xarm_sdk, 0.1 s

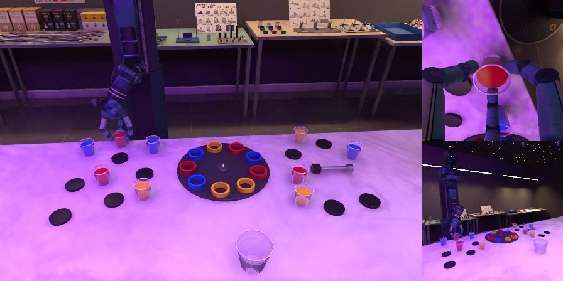R 326 -55 49, 1 0 -100, -49 87 0, 46, tips 0 -32 153, 26 15 154, -27 16 153. Base. Camera 1371 156 671, -83 11 -54, 13 99 0
arm.set_servo_cartesian([325.8, -55.0, 48.8, -179.7, 0.3, -150.8])
arm.set_gripper_position(263)
arm.move_thumb(0.0, -32.2, 152.9)
arm.move_index(26.3, 15.2, 153.6)
arm.move_middle(-26.9, 15.5, 153.2)
base.move(0.0, 0.0, 0.0)

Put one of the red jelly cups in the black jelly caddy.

arm.set_servo_cartesian([325.9, -55.0, 48.5, -179.8, 0.3, -150.8])
arm.set_gripper_position(164)
arm.move_thumb(0.0, -21.5, 149.3)
arm.move_index(12.7, 7.1, 147.5)
arm.move_middle(-13.7, 7.4, 147.6)
base.move(0.2, 0.0, 0.0)
